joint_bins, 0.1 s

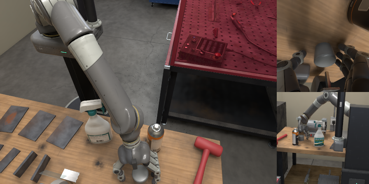R joints -45 62 8 74 -32 32 -50, 562 567 29, 27 21 -94, -35 93 10, 98, tips 0 -66 175, 30 56 178, 0 56 178, -30 55 178. Torso joints 830. Camera 763 616 744, -64 -16 -75, -24 97 0

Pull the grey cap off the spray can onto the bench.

128 128 128 128 128 128 128 136 128 131 128 128 128 128 128 128 128 128 128 128 128
